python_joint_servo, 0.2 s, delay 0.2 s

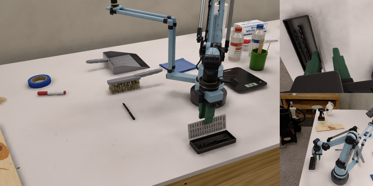R joints -9 -7 132 0 90 54, 252 40 77, 0 0 -100, -71 -71 0, 26. Camera 1048 166 632, -78 -37 -50, -41 91 -4
arm.servo_j([-0.160, -0.126, 2.303, -0.005, 1.567, 0.945])
arm.gripper.move(0.026)

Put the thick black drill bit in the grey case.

arm.servo_j([-0.157, -0.164, 2.240, -0.006, 1.569, 0.947])
